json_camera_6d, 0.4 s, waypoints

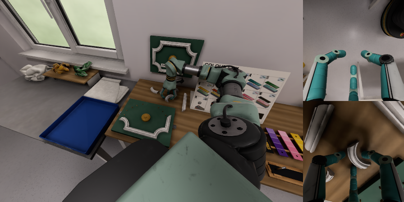R 121 -37 749, 0 68 73, -23 71 -66, 46, tips 0 -31 146, 27 15 146, -27 16 146. L -690 316 345, 0 68 74, 99 -9 8, 45, tips 0 30 147, 26 -15 146, -26 -15 146. Base. Head -39 47. Camera 541, 0 -68 -73
{"right": {"position": [0.121, -0.037, 0.749], "rotation": [0.974, 0.170, -0.151, -0.227, 0.714, -0.662], "gripper": 0.046, "thumb": [0.000, -0.031, 0.146], "index": [0.027, 0.015, 0.146], "middle": [-0.027, 0.016, 0.146]}, "left": {"position": [-0.690, 0.316, 0.345], "rotation": [-0.119, -0.730, 0.673, 0.993, -0.086, 0.082], "gripper": 0.045, "thumb": [0.000, 0.030, 0.147], "index": [0.026, -0.015, 0.146], "middle": [-0.026, -0.015, 0.146]}, "base": [0.000, 0.000, 0.000], "head": [-0.684, 0.821]}

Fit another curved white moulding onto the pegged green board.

{"right": {"position": [0.121, -0.036, 0.751], "rotation": [0.972, 0.178, -0.155, -0.236, 0.713, -0.660], "gripper": 0.035, "thumb": [0.000, -0.023, 0.147], "index": [0.020, 0.012, 0.146], "middle": [-0.020, 0.012, 0.146]}, "left": {"position": [-0.690, 0.316, 0.345], "rotation": [-0.119, -0.730, 0.673, 0.993, -0.086, 0.082], "gripper": 0.046, "thumb": [0.000, 0.031, 0.146], "index": [0.026, -0.015, 0.146], "middle": [-0.027, -0.015, 0.146]}, "base": [0.000, 0.000, 0.000], "head": [-0.684, 0.821]}
